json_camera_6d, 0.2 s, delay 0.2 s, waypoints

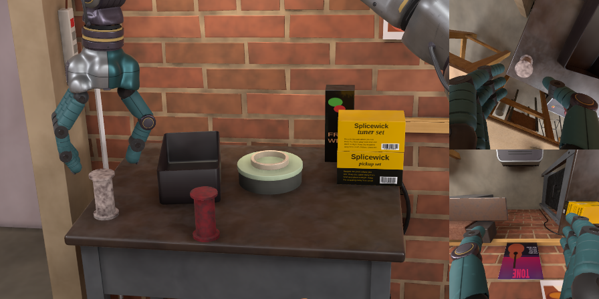R 642 -198 1613, 4 93 38, -98 -3 18, 202, tips 0 -119 232, 37 116 235, 0 116 235, -37 116 235. L -259 8 1594, -6 93 35, 96 -4 27, 96, tips 0 63 232, 37 -61 234, 0 -61 234, -37 -61 234. Camera 1690, -4 -92 -38
{"right": {"position": [0.642, -0.198, 1.613], "rotation": [-0.175, 0.379, -0.909, -0.984, -0.025, 0.179], "gripper": 0.202, "thumb": [0.000, -0.119, 0.232], "index": [0.037, 0.116, 0.235], "middle": [0.000, 0.116, 0.235], "ring": [-0.037, 0.116, 0.235]}, "left": {"position": [-0.259, 0.008, 1.594], "rotation": [-0.266, -0.356, 0.896, 0.962, -0.043, 0.268], "gripper": 0.096, "thumb": [0.000, 0.063, 0.232], "index": [0.037, -0.061, 0.234], "middle": [0.000, -0.061, 0.234], "ring": [-0.037, -0.061, 0.234]}}

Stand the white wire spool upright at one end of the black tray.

{"right": {"position": [0.641, -0.198, 1.613], "rotation": [-0.175, 0.380, -0.908, -0.984, -0.026, 0.178], "gripper": 0.202, "thumb": [0.000, -0.119, 0.232], "index": [0.037, 0.116, 0.235], "middle": [0.000, 0.116, 0.235], "ring": [-0.037, 0.116, 0.235]}, "left": {"position": [-0.267, 0.036, 1.606], "rotation": [-0.258, -0.360, 0.897, 0.965, -0.045, 0.260], "gripper": 0.070, "thumb": [0.000, 0.050, 0.232], "index": [0.037, -0.047, 0.234], "middle": [0.000, -0.047, 0.234], "ring": [-0.037, -0.047, 0.234]}}
